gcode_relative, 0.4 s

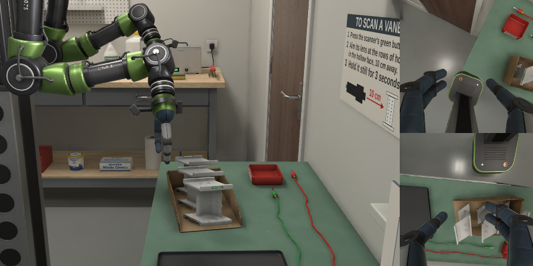R 359 -316 1019, 0 -1 -100, -9 100 -1, 68, tips 0 -44 145, 12 42 147, -12 42 147. L 375 149 1121, 23 6 -97, 26 -97 0, 72, tips 0 45 146, 12 -44 147, -12 -44 147. Base. Camera 326 -1427 1397, 11 95 -28, 99 -11 0

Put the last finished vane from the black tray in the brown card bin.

T1 G91 G1 X-1.3 Y-0.6 Z-0.5 A0.0 B0.0 C0.0 S68.8
T2 G91 G1 X-0.5 Y0.0 Z0.1 A0.0 B0.0 C0.0 S72.3
